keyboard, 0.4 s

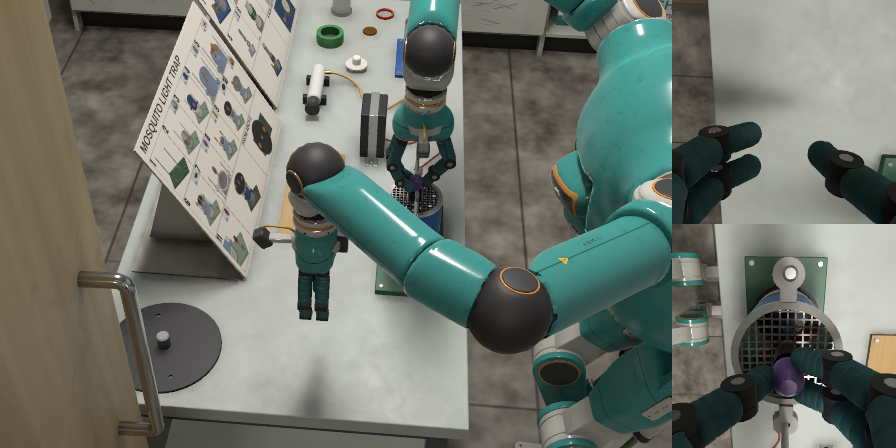R 135 960 1097, 0 100 0, -100 0 2, 9, tips 0 -13 145, 12 12 146, -12 13 146. L -19 987 875, 0 100 0, 9 0 100, 29, tips 0 24 146, 12 -22 147, -12 -22 146. Base. Camera 1140, 1 69 72, 100 -1 0

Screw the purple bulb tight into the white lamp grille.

R> d1 r1 s2 e45 x9 L> x1
